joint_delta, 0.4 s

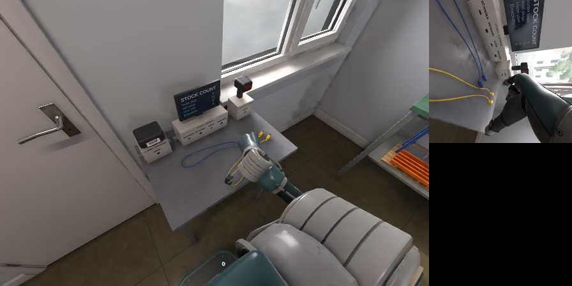R joints -26 33 8 136 -14 -77 11, 361 -392 122, 2 -65 -76, 99 -9 10, 72, tips 15 -12 123, 15 105 124, 6 44 75, -10 40 66, -21 39 60. Torso joints 719. Base. Head -33 52. Camera 114 -45 673, 52 -33 -79, -55 -84 0

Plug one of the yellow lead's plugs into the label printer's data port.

R522392569488528553361490t500507502i500487502m500500500r500500500l501500501 B500500500
